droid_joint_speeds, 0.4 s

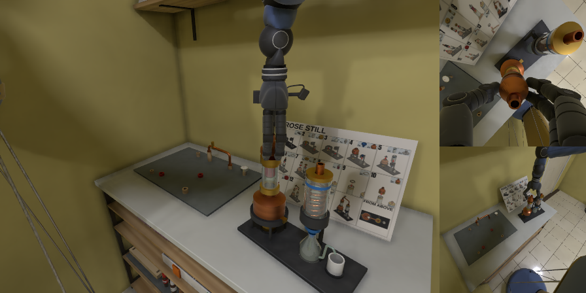R joints 86 67 -104 112 -76 -7 -80, 617 -467 286, -3 0 -100, -82 -57 3, 47, tips 0 -35 176, 15 35 177, -15 34 178. Torso joints 932. Base. Camera 102 -747 535, 68 62 -38, 65 -75 -5

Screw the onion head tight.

[-0.03, 0.00, 0.05, -0.01, -0.02, 0.01, 0.50, 0.78, 0.000, 0.000, 0.000, 0.000, 0.000, 0.000, 0.000, 0.000, 0.000, 0.000, 0.000, 0.000, 0.000]
